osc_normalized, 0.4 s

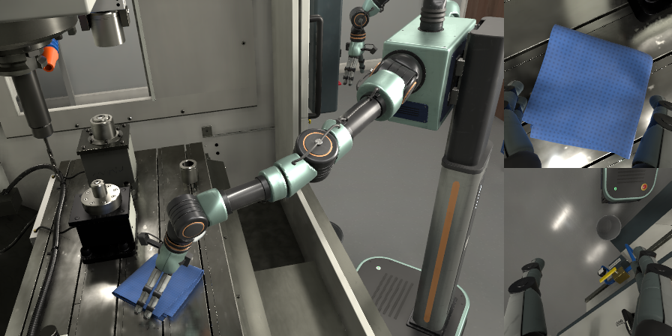R 410 -361 999, 0 0 -100, 0 100 0, 126, tips 0 -75 146, 12 74 147, -12 74 147. L 365 855 913, 39 12 -91, 29 -96 0, 126, tips 0 94 132, 12 -93 134, -12 -93 134. Camera -271 1345 1693, 50 -69 -53, -83 -56 -5

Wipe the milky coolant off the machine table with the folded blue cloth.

[0.000, 0.000, 0.000, 0.000, 0.000, 0.000, -1.00, 0.000, 0.000, 0.000, 0.000, 0.000, 0.000, 0.000, 0.000, 0.000, 0.012, -0.032, 0.002, -0.013, 0.039, 0.028, -1.00, 0.000, 0.000, 0.000, 0.000, 0.000, 0.000, 0.000, 0.000, 0.000]
